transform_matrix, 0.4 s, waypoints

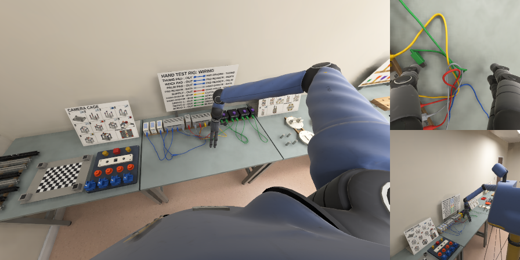R 680 -281 42, -5 2 -100, -95 30 5, 152, tips 0 -91 177, 15 90 178, -15 91 178. Base. Head -12 52. Camera 131 -23 883, 60 -12 -79, -21 -98 0
matrix: -0.298 -0.953 -0.049 0.680 -0.955 0.298 0.015 -0.281 0.000 0.051 -0.999 0.042; gripper: 0.152; thumb: 0.000 -0.091 0.177; index: 0.015 0.090 0.178; middle: -0.015 0.091 0.178
base: 0.000 0.000 0.000
head: -0.208 0.907

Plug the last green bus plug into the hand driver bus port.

matrix: -0.267 -0.962 -0.050 0.680 -0.964 0.267 0.015 -0.286 -0.001 0.052 -0.999 0.042; index: 0.015 0.091 0.178; middle: -0.015 0.090 0.178
base: 0.000 0.000 -0.001
